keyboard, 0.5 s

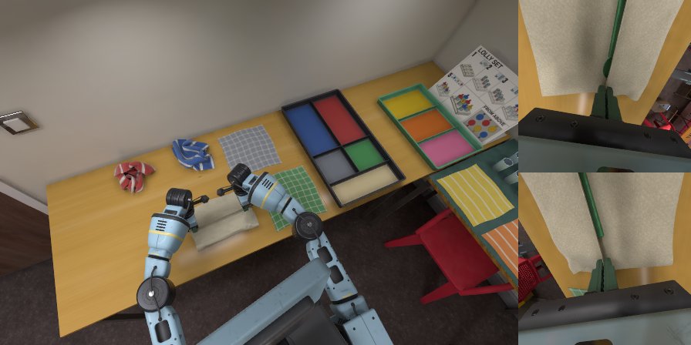R -15 1091 399, 11 96 -26, -39 28 88, 2. L -222 1089 303, 11 96 -26, 39 -28 -88, 2. Base. Camera 1943, 4 89 46, 100 -4 0

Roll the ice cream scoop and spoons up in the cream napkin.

R> a5 f1 w12 i2 j1 x2 L> a5 w11 i2 j1 x2
